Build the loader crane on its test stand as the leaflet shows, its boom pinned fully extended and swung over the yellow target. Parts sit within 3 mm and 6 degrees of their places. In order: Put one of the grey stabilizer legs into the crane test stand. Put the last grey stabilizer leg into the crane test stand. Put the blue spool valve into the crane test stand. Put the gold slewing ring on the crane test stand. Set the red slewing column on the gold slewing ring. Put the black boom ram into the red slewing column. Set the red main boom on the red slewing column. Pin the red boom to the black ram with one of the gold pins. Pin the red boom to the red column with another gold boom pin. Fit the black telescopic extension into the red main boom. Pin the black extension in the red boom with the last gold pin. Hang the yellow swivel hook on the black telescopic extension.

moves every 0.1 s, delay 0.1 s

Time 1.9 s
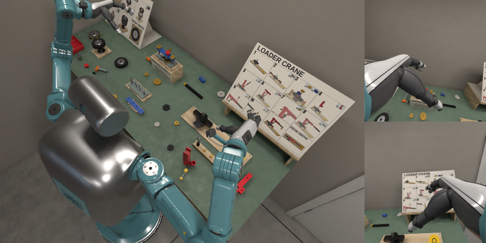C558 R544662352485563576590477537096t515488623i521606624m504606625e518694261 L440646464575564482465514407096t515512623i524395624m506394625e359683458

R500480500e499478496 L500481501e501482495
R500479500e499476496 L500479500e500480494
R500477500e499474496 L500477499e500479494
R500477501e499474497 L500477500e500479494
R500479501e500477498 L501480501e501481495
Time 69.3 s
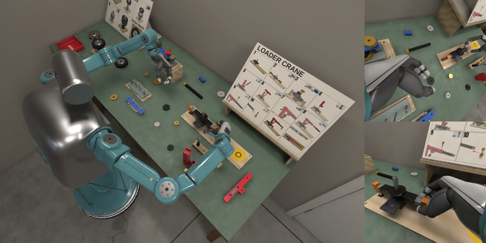C558 R540745392462580546573495569022t515529624i524566625m507566625e486716308 L475722450492552415434433465033t515477625i524429625m507429626e398716490

hold
hold
hold
hold
R505489494
R509479488
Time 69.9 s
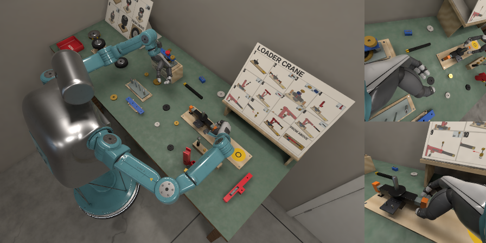C558 R540745392462580546572495569034t515522624i524571625m506571625e486716308 L475722450492552415434433465033t515477625i524429625m507429626e398716490

R511473483
R507472481501498498500
R496472478504493495500
R484473475506489491500t500497500i500503500m500503500
R478472477506488488500t500491500i500509500m500508500
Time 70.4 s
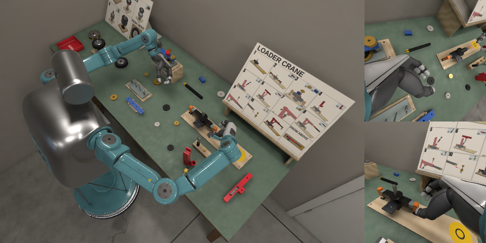C558 R542731382463581547568489573034t515522624i524571625m506571625e485713307 L475722450492552415434433465033t515477625i524429625m507429626e398716490

R478470484505488487500t500489500i500511500m500510500
R481467493503489486500m500508500
R484464502501490484500
R488462512499492483500
R491463521497493483500
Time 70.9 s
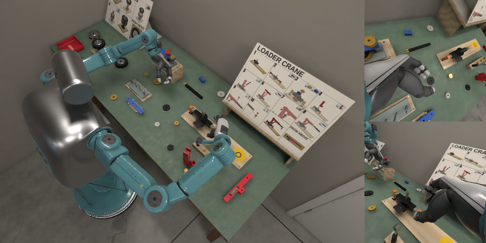C558 R532714377477586545547469583056t515512624i524582625m506582625e479708299 L475722450492552415434433465033t515477625i524429625m507429626e398716490

R494466530495494484500e522503527
R496469537494494484500e525499535
R498473544493494484500e526497543
R499479549492495484500
R500486553491494485500
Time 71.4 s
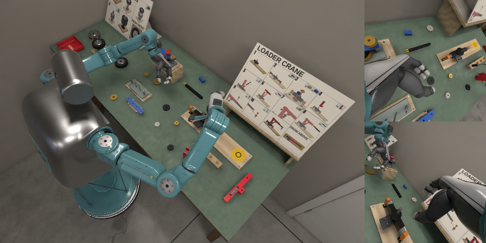C558 R531698395499594534527467591056t515511624i524582625m506582625e490708314 L475722450492552415434433465033t515477625i524429625m507429626e398716490

R500491555491494485500
R500498556491493486500
R500504555491492487500
R500511554492491488500
R499516553493491489500
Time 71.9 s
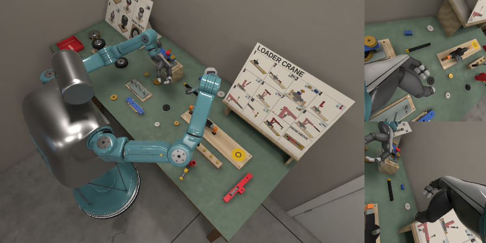C558 R532696423519596519508479597056t515511624i524582625m506582625e498703341 L475722450492552415434433465033t515477625i524429625m507429626e398716490

R497521552494490490500
R496524550494489491500e497499535
R495528547495489492500
R495531544496489492500
R494536542497488492500
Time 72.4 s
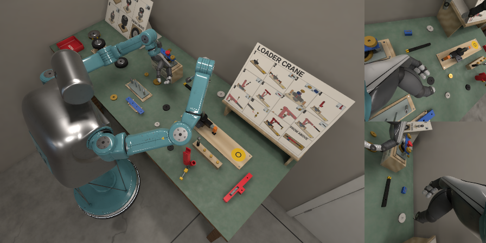C558 R530708449532594514487490599056t515511624i524582625m506582625e498702362 L475722450492552415434433465033t515477625i524429625m507429626e398716490

R493538541497487493500
R492539538498487494500
R491541535498487494500
R491542532499487494500
R491541530500487495500
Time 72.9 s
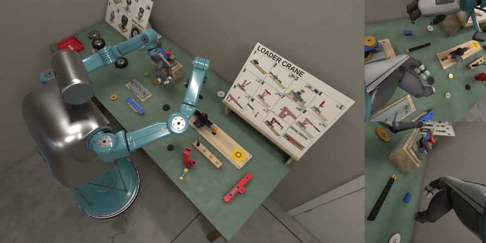C558 R527729469539590517463498593056t515511624i524582625m506582625e494709377 L475722450492552415434433465033t515477625i524429625m507429626e398716490

R492534523501489497500
R494525516501492498500
R497514509500496498500
R499506504500498499500
hold
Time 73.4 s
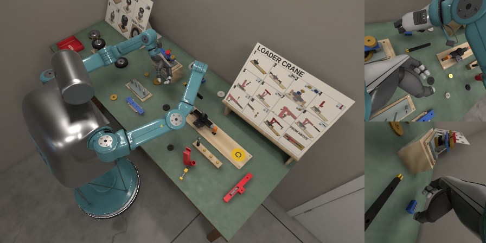C558 R524742479541588523450500587056t515511624i524582625m506582625e490716386 L475722450492552415434433465033t515477625i524429625m507429626e398716490

hold
hold
R503510504500499500500
R507520508500498500500
R509525509
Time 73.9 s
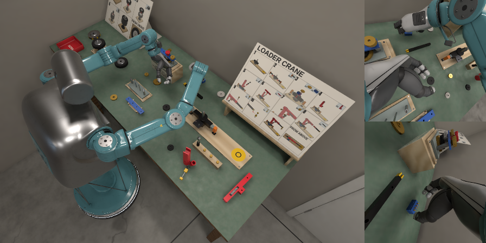C558 R525745480540588524449500586056t515511624i524582625m506582625e489716387 L475722450492552415434433465033t515477625i524429625m507429626e398716490

R510522507
R508517505
R506512504
R503506502
R501502501
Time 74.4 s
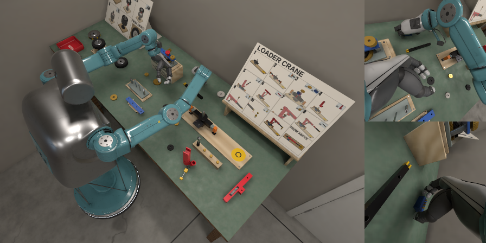C558 R529754483540588524448500585056t515511624i524582625m506582625e485718394 L475722450492552415434433465033t515477625i524429625m507429626e398716490

hold
Rt500504500i500497500m500497500
Rt500507500i500492500m500492500
Ri500489500m500490500
Ri500495500m500495500
Rt500504500i500495500m500496500
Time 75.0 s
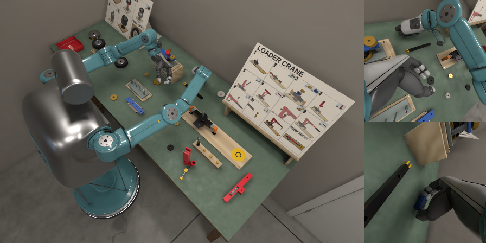C558 R529754483540588525448500585042t515517624i524574625m506574625e485717394 L475722450492552415434433465033t515477625i524429625m507429626e398716490

hold
Rt500503500
Rt501506499i500497499m500496499
Rt502522495i499489497m500489496
Rt503534489i498483496m500483494
Rt502527492i499487497m500487495
Rt501518496i499491498m499491497
Rt501513497i499494499m499494498
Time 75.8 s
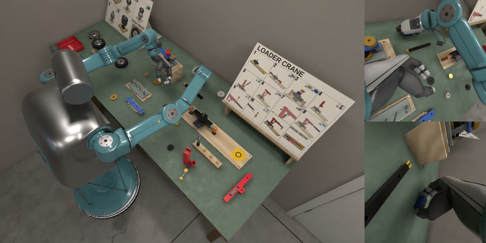C558 R529754483540588525448500585034t515522624i524571625m507571625e485718394 L475722450492552415434433465033t515477625i524429625m507429626e398716490

Rt501510498i499495499m499495499
Rt500507499i500497499m500497499
Rt500505499i500498499
Ri500498500m500497499
Rt500507499i500497500
